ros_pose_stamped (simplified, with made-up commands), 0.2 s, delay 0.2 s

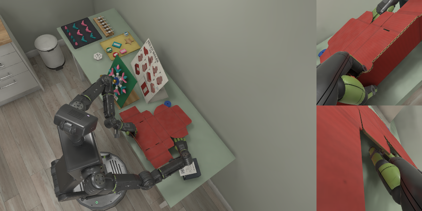R 634 -120 853, 21 10 -97, 9 99 12, 29, tips 55 104 74, 27 143 97, 5 153 102, -18 145 97, -40 123 85. L 340 60 912, 12 -29 -95, -99 8 -15, 0, tips 16 -40 124, 21 -54 127, 4 -51 125, -12 -47 120, -28 -49 109. Base. Camera 159 -472 2444, 25 40 -88, 92 -37 10
right_pose: {position: {x: 0.6335, y: -0.1196, z: 0.8534}, orientation: {x: 0.049, y: 0.992, z: 0.056, w: 0.104}}
right_gripper: {position: 0.0294}
right_thumb: {thumb_x: 0.0550, thumb_y: 0.1038, thumb_z: 0.0745}
right_index: {index_x: 0.0269, index_y: 0.1435, index_z: 0.0970}
right_middle: {middle_x: 0.0045, middle_y: 0.1529, middle_z: 0.1017}
right_ring: {ring_x: -0.0177, ring_y: 0.1449, ring_z: 0.0974}
right_little: {little_x: -0.0402, little_y: 0.1229, little_z: 0.0851}
left_pose: {position: {x: 0.3395, y: 0.0598, z: 0.9118}, orientation: {x: 0.663, y: -0.731, z: 0.150, w: 0.055}}
left_gripper: {position: 0.0000}
left_thumb: {thumb_x: 0.0162, thumb_y: -0.0405, thumb_z: 0.1238}
left_index: {index_x: 0.0212, index_y: -0.0542, index_z: 0.1265}
left_middle: {middle_x: 0.0042, middle_y: -0.0508, middle_z: 0.1253}
left_ring: {ring_x: -0.0120, ring_y: -0.0467, ring_z: 0.1203}
left_little: {little_x: -0.0278, little_y: -0.0489, little_z: 0.1093}
base: {forward: 0.0000, left: 0.0000, turn_left: 0.000}

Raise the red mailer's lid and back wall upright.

right_pose: {position: {x: 0.6312, y: -0.1364, z: 0.8563}, orientation: {x: 0.052, y: 0.993, z: 0.043, w: 0.098}}
right_gripper: {position: 0.0299}
right_thumb: {thumb_x: 0.0557, thumb_y: 0.1042, thumb_z: 0.0746}
right_index: {index_x: 0.0270, index_y: 0.1434, index_z: 0.0970}
right_middle: {middle_x: 0.0041, middle_y: 0.1530, middle_z: 0.1017}
right_ring: {ring_x: -0.0178, ring_y: 0.1444, ring_z: 0.0977}
right_little: {little_x: -0.0402, little_y: 0.1230, little_z: 0.0849}
left_pose: {position: {x: 0.3404, y: 0.0598, z: 0.9120}, orientation: {x: 0.658, y: -0.735, z: 0.143, w: 0.077}}
left_gripper: {position: 0.0001}
left_thumb: {thumb_x: 0.0148, thumb_y: -0.0686, thumb_z: 0.1098}
left_index: {index_x: 0.0186, index_y: -0.0299, index_z: 0.1150}
left_middle: {middle_x: 0.0045, middle_y: -0.0484, middle_z: 0.1240}
left_ring: {ring_x: -0.0119, ring_y: -0.0464, ring_z: 0.1201}
left_little: {little_x: -0.0277, little_y: -0.0495, little_z: 0.1093}
base: {forward: 0.0002, left: 0.0000, turn_left: 0.000}
